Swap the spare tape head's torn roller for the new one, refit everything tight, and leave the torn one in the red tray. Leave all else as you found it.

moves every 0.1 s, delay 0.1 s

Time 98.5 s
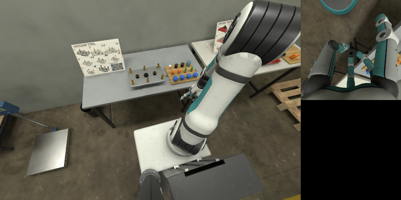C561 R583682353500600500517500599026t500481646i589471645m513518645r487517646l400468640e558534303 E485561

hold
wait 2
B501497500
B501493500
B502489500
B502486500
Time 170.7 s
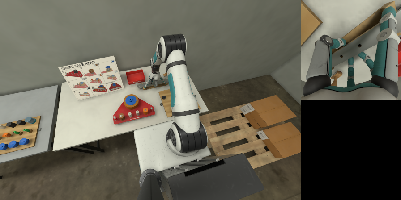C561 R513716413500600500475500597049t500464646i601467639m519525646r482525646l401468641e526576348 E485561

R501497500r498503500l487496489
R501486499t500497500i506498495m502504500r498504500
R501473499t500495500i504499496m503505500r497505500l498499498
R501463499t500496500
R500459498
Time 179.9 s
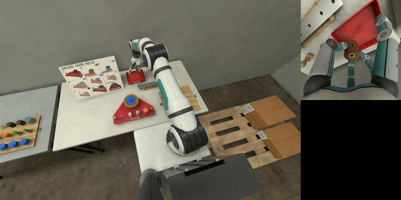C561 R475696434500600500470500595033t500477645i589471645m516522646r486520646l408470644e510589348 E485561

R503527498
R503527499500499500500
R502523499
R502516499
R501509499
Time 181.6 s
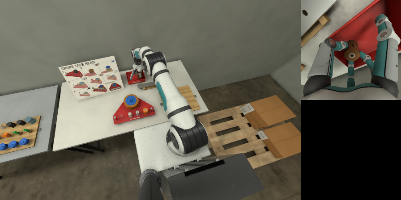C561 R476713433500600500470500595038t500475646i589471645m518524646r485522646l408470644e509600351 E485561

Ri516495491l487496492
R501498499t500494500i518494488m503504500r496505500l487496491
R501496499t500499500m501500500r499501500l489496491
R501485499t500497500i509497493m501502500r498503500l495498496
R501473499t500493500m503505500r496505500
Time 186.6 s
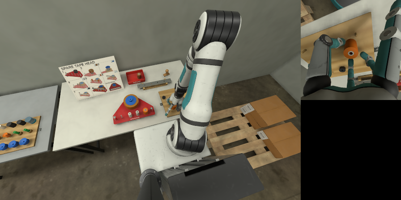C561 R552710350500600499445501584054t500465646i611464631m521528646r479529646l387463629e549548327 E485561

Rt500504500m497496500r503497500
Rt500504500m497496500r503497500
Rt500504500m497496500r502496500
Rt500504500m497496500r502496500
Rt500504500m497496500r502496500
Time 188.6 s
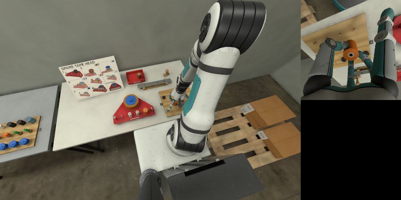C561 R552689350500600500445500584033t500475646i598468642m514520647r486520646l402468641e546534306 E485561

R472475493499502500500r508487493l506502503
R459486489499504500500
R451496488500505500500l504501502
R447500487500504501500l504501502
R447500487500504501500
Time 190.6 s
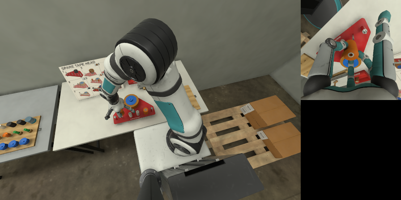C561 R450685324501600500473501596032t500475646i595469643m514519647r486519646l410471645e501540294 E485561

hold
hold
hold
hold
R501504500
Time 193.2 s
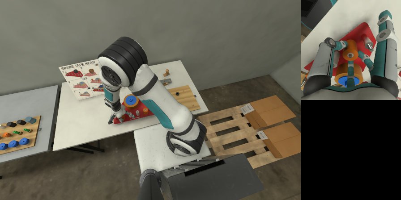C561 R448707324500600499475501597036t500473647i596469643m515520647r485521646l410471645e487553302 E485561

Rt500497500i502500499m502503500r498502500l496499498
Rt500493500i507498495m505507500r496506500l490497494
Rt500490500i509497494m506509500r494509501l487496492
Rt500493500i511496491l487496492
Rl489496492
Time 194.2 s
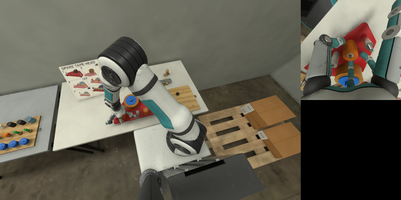C561 R449707324500600499475501597058t500463647i612464630m522530647r478530647l388463630e488553302 E485561

hold
hold
R501487500t500497500m502503500r498502500
R502473500t500495500m503504500r497504500
R505463502
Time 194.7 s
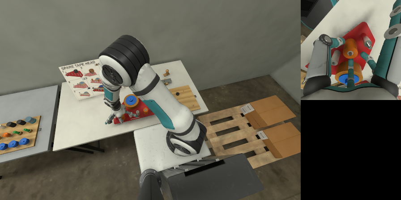C561 R449702324500600499475501597062t500460647i612464629m523532647r477531647l388463629e491549300 E485561

R508462508
R517472521
R526484533
R531493541
R532497543
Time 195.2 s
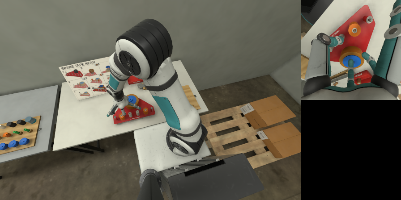C561 R457689336500600499475501597068t500458647i612464629m525534647r476534647l388463629e501542300 E485561

R533500542
R534500541
R534499541
R533499542
R533499542
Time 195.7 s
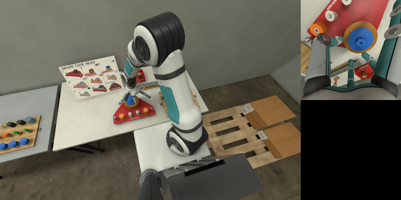C561 R474689359500600499475501597068t500458647i612464629m525534647r476534647l388463629e510543311 E485561

R533499542
R533499542
R533500541
R533499542
R533499542
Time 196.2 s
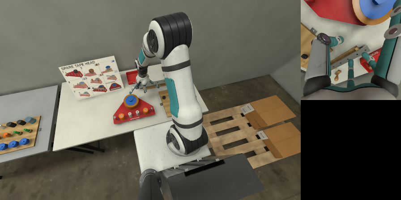C561 R491689382500600499475501597068t500458647i612464629m525534647r476534647l388463629e517548322 E485561

R533499542
R533499541
R533501541
R531505539
R523519528
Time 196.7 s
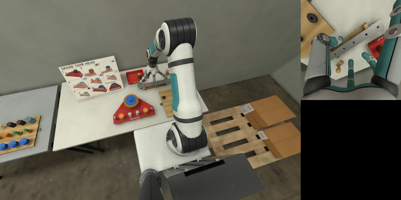C561 R508690406500600499475501597068t500458647i612464629m525534647r476534647l388463629e525555333 E485561

R514531516
R506533506
R502527500
R500515498
R500505498
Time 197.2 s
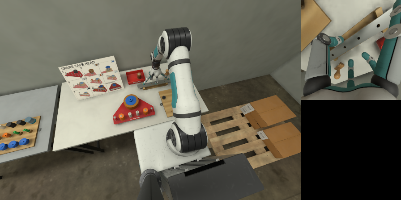C561 R514705412500600499475501597068t500458647i612464629m525534647r475534647l388463629e527568343 E485561

R501500499
hold
hold
hold
R500507500t500504500m497497500r502497500
R499516501t500506500m497495500r503496500
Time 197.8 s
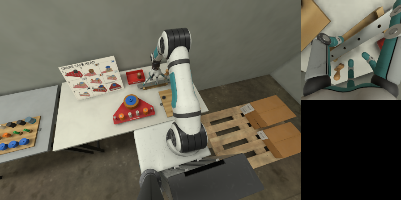C561 R513705412500600499475501597068t500458647i612464629m525534647r476534647l388463629e527568343 E485561

R499521500m497495500r503496500
R500520500t500506500m497495500r503496500
R500514500t500506500m496495500r503496500
R500508499t500506500m496495500r503496500
R501503499t500506500m496495500r503495500
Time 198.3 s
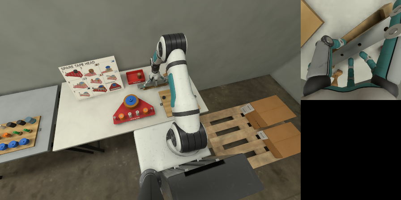C561 R513715413500600499475501597051t500467647i612464629m520527647r480528647l388463629e526575347 E485561

Rt500506500m496495500r503495500
R501499500t500501500m496495500r503495500
Rm500499499r503496499
Rt500508497m497495497r503496498
Rt500519491i496501504m492488493r507490494l504502504
Rt500527485i494502505m487481489r511483490l506502505
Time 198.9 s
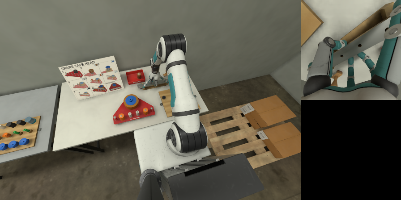C561 R513716413500600499475501597040t500472647i612464630m515523647r484523646l388463630e526576348 E485561

Rt500528484i494502505m487479488r512481489l506502505
Ri494502505l506502505
Ri494502505m492478488r509480489l506502505
Ri494502504m494478489r507480490l506502504
Ri494502504r506480490l506502504
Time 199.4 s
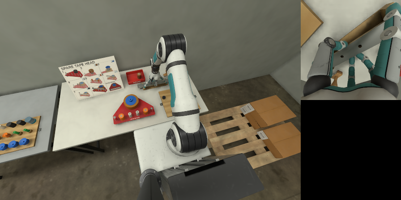C561 R513716412500600499475501597036t500473646i603467638m512522646r488523645l397467637e526576347 E485561

Ri494502504m494478489r505480490l506502504
R500498499i493502504m495477489l507502504
hold
Ri494502503m496477489r504479490l507502504
R501498499i495502503l506502503
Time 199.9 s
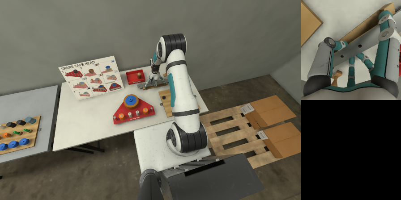C561 R513716412500600499475501597036t500473646i594469643m512522646r487522645l406469643e526576347 E485561

hold
R501492499i496501502m497476489r503479490
R501481499
R501471499i498501501r502478490
R501466499
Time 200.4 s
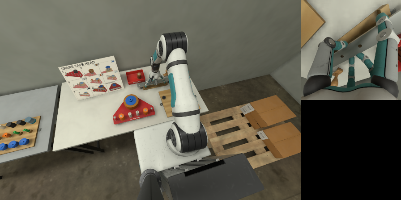C561 R513711412500600500475500597036t500472646i590469645m512522646r487522645l410470644e526573346 E485561

R501464500m498476489r501478490
R501465499
R499467496
R496468490m499476489r500478490
R490475478
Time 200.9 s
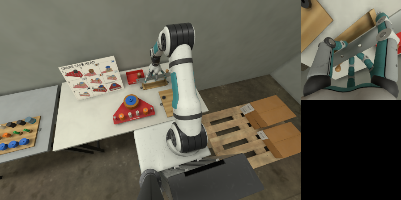C561 R512693411500600500475500597036t500472646i590469645m513522646r487522645l410470644e528562339 E485561

R482486464
R477495454m500476489r499479491
R475498451
R475498451
R476499451m501476490r498478491
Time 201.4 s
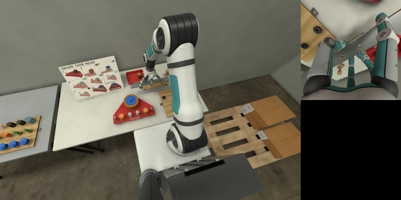C561 R501688390500600500475500597036t500472646i590469645m513521646r487522645l410470644e524550327 E485561

R476499450
R476499450
R476498451
R476498451t500528484m502476490r497478491
R476498451499499500500
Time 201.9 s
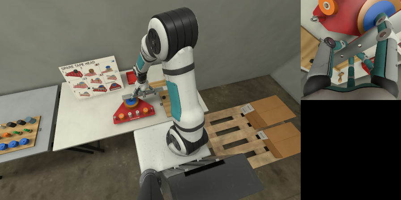C561 R488688363500600500475500597036t500472647i590469645m513521646r486521645l410470644e518542314 E485561

R477499451
R477499451m503476490r496478492
R476498452
R480502459
R486507471m504476490r495478491
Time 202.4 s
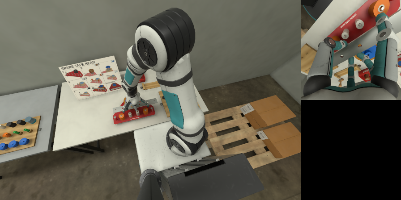C561 R475688337501600500474500597036t500472647i590469645m513521646r486521646l410470644e512538302 E485561

R493508484
R498504494
hold
hold
Rm505476490
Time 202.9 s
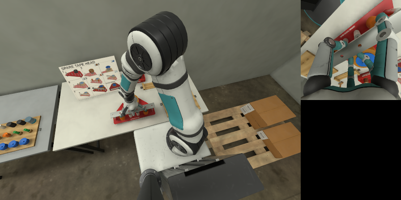C561 R472691331501600499474501597037t500472647i590469645m514521646r484521646l410469644e508539300 E485561

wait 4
R501499500
hold
hold
hold
R501505499
R501511499
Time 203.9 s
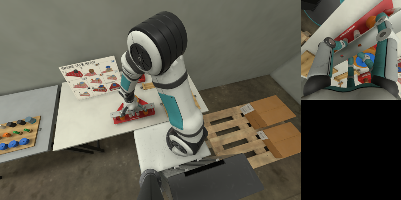C561 R471691332500600499474501597038t500472647i590469645m516521646r484521646l410469644e508539300 E485561

R501513499
R501510499
R502508499
R501506499
R501506499
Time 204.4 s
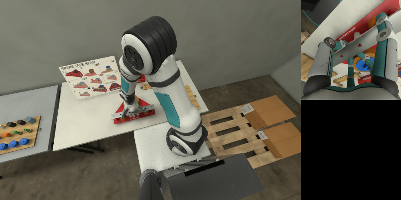C561 R472698331501600499474501597038t500472647i590469645m516521646r484521646l410469644e504542304 E485561

R501507499r496478491
R502508499
R501506499
R501503499
hold
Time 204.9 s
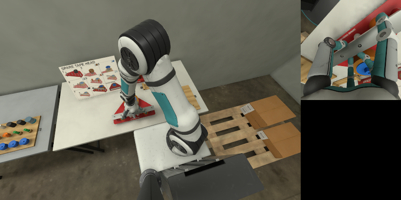C561 R471702331500600499474501597038t500472647i590469645m516521646r484521646l410469644e501545306 E485561

R502499499
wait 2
R502501500t500515493i499501500m500488496r500489496l500501500
Rt500499500i499500500m500499500r500499500l499500500
R501501499i500501500m500501500r499500500l500501500
Ri500501500m501501500r499501500l500501500
Rt500500499m502500500r498500500l501501500
Rt500499500m502500500r498500500
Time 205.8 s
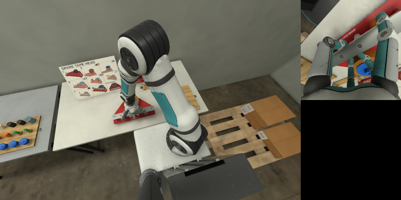C561 R471702331501600499474501597042t500470647i590469644m516523647r483523646l410469644e501545306 E485561

R501499500t500495500m504503500r496503500l499500500
Rt500491500i508499496m507508500r494508500l489498495
Rt500493500i519496489m507508500r494508500l486497492
Rt500497500i517496489m504505500r497505500l483496489
R502497499i513496490m501501500r500501500l487496491
R502486499t500498500i505499496m501502500r500502500l490497492
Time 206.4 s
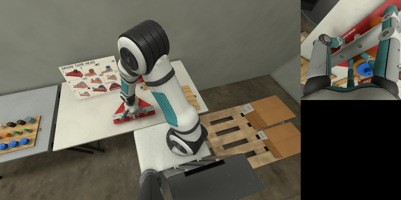C561 R471702331501600499474501597061t500461647i606465635m523531647r477531646l397466637e501545306 E485561

R503475500500498500500t500498500i503499497
R510470505500491500500
R518471511500482500500i504499496l498499498
R527482517500473500500i503499497
R534494521500466500500
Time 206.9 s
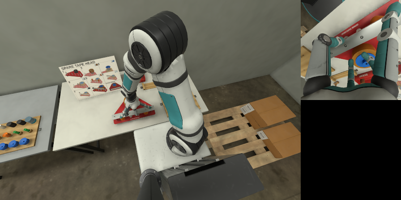C561 R476690335500600499456501590064t500460647i606465635m524533647r477533646l389464631e512537301 E485561

R537499524500462500500l499500499
R538499524500462500500
R538500523501462500500
R538500523501461500500l498500498
R538500524501461499500
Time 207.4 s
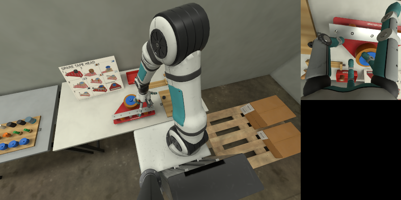C561 R496689348500600500408500539064t500460647i606466636m524533647r477533646l389464631e522537307 E485561

R538499524501462499500
R538499524500462499500l497499497
R538500524500462499500
R538500524501462500500
R538500524501461500500l498499498
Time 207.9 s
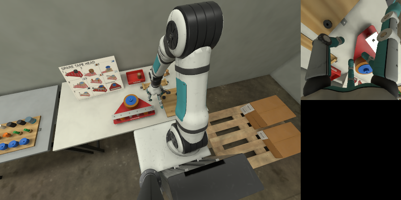C561 R514689360500600499403500475064t500460647i606466636m524533647r477533646l388464631e529538312 E485561

R539502524501460499500
R538506524501461499500
R528518517500472499500
R515531508500485499500
R506534503501494500500i505499496
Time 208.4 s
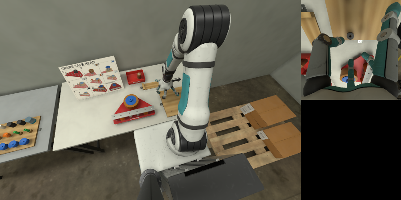C561 R532693373500600500440500420064t500460647i606466636m524533647r477533646l387463629e537543321 E485561

R502529500501498500500
R501517498l501500500
Ri504499496
Ri503499497
R500499499i503499497l497499497
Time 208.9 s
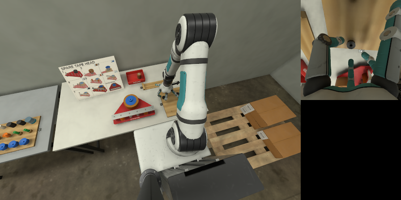C561 R534706373500600500444500417064t500460647i610465632m524533647r477533646l390464632e537550330 E485561

Rl496499496
Rl496499496
Ri503499497l496499496
hold
R501500499t500502500i502499498m499499500r500499500l497499497
R501507499t500505500m497496500r502496500
R501516500t500506500
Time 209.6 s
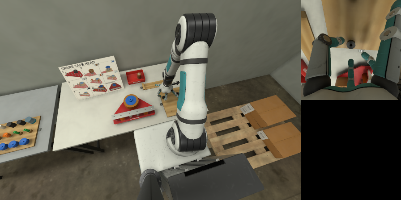C561 R534706374500600500444500417063t500461647i611464631m524532647r477532646l390464632e537551331 E485561

R501521500t500506500m497496500r503496500
R501521499t500506500m497496500r503497500
R500516499t500505500m497496500r503497500
R500510499t500505500m497496500r503496500
Rt500505500m497496500r502496500
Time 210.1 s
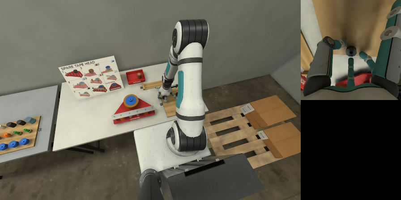C561 R534717374500600500444500417046t500471647i612464630m519526647r481526646l390464632e536558338 E485561

R501501499t500505500m497496500r502496500
Rt500505500m497496500r502496500
Rt500505500m497496500r503496500
Rt500505500m497496500
Rt500505500m497496500r503496500
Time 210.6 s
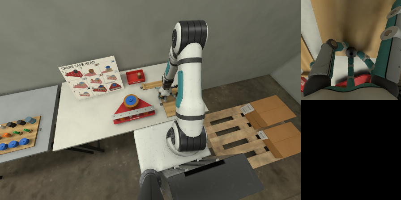C561 R534717374500600500444500417034t500477647i612464630m515521647r484521646l390464632e536559338 E485561

Rt500505500m497496500r503496500
Rt500501500m499499500r503496500
Rt500508496m495494497r504495497l498499498
Rt500516491i498501502m491488492r508490493l501500501
Rt500522486i494502505m488483488r511485489l504501503
Ri492502507m488484489l506502505
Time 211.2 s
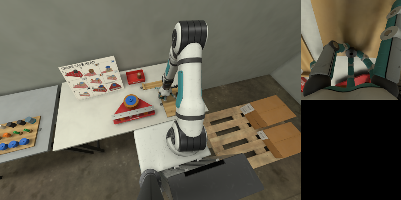C561 R534717374500600500444500417027t500481647i611464631m513518647r486519646l391464632e536559338 E485561

R501497499i493502506l507502505
R501487499t500515492i494502505m491489493r508489493l506502505
R501475499t500513493i495502504m491490494r508489494l506502504
R500465500l506502504
R500459499l503501502
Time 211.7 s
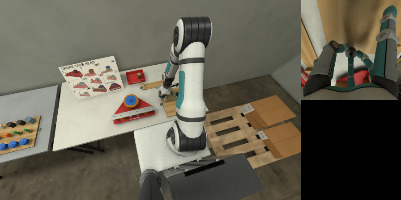C561 R534710373500600500444501417027t500482646i601467639m513518646r486519646l400467640e537555334 E485561

R497457497500498500500t500515492m491489493r509488493l504501502
R492459495500496500500t500516490m490487491r510487491l504501502
R479469488499491500500t500518489m489486491r511485491
R466481481499485500500t500519488m488485490r512485490l504501502
R457491477500481500500l504502502
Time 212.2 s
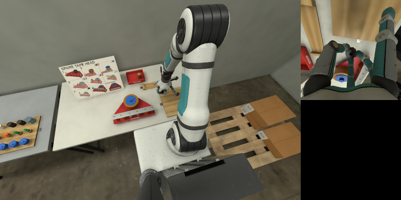C561 R525690369501600501456501410026t500482646i600468640m513518646r486519646l406469643e533540316 E485561

R455497475500480500500
R454500474500480501500
R454500474499480501500l502501501
R455500474499479501500
R455500475500479501500
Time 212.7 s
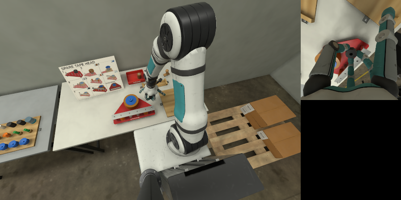C561 R500689355501600500493500400026t500482646i600468640m513518646r486519646l410471645e522538309 E485561

R454500475500480501500
R454500475500480501500
R454500474499480501500
R454500474499479501500
R454500475500479501500
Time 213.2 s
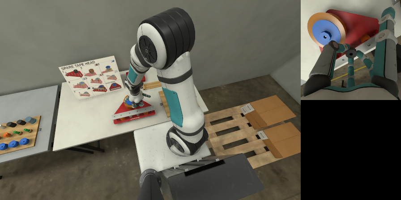C561 R477689343501600501528500404026t500482646i600468640m513517646r486519646l410471645e513539305 E485561

R455500475500480501500
R454500475499480501500m487486490l501500500
R454501475499480501500
R455500475499480501500
R457500476500480501500
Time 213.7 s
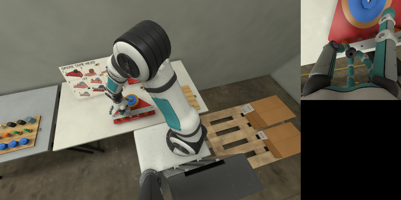C561 R452690329501600501562500422026t500482646i600468640m513518646r486519646l411471645e501542298 E485561

R464500480500484501500
R474500485499488501500
R487499492499493501500t500517491m488487491r510486491
R497499497t500512493i499500500m490491493r508489493
hold
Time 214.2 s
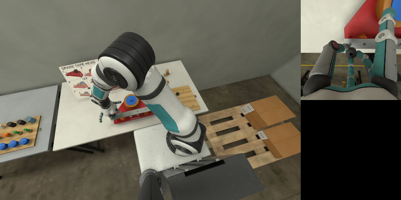C561 R437690321500600500579500438026t500482646i599468640m513518646r486519646l411471645e493546294 E485561

hold
Rt500513493i497501502
Ri495502503m491491494
hold
hold
R501504500
